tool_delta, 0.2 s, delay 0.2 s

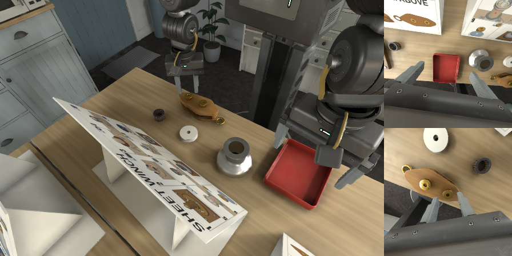R -51 462 544, 0 100 0, -100 0 0, 44. L 187 353 197, 0 100 0, -69 0 73, 110. Base. Camera 546, -6 78 63, 100 8 0

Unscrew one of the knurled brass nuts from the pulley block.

R501500507500500525500 L500500500 B500500500
